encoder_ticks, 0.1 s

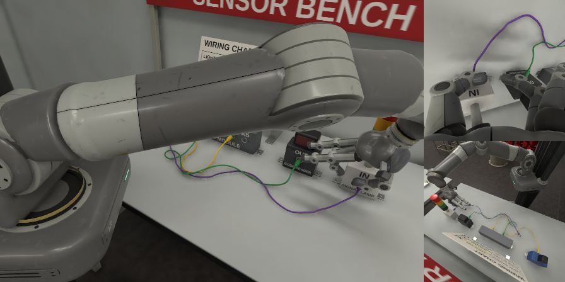R joints 10 70 46 56 -50 88 -153, 712 205 85, -23 30 -93, -82 45 35, 26, tips 0 -26 158, 30 124 158, 0 23 160, -30 122 159. Torso joints 812. Base. Camera 310 -327 568, 5 83 -56, 100 -4 3
2165,2844,2574,2689,1483,3049,309,26,0,-26,158,30,124,158,0,23,160,-30,122,159,812,0,0,2048

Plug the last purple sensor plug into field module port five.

2183,2774,2592,2848,1491,2968,374,26,0,-25,157,30,124,157,0,24,160,-30,125,156,811,0,0,2048
